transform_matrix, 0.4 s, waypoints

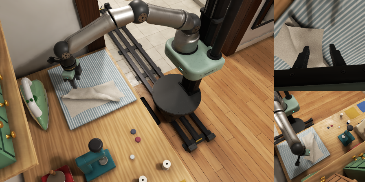R 729 1 74, 0 0 -100, -58 -82 0, 46. Camera 753 709 916, -26 -50 -82, -88 48 -1
matrix: 0.816 -0.579 0.004 0.729 -0.579 -0.816 0.002 0.001 0.002 -0.004 -1.000 0.074; gripper: 0.046

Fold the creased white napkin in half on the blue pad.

matrix: 0.743 -0.669 0.017 0.733 -0.669 -0.743 0.016 0.002 0.002 -0.023 -1.000 0.030
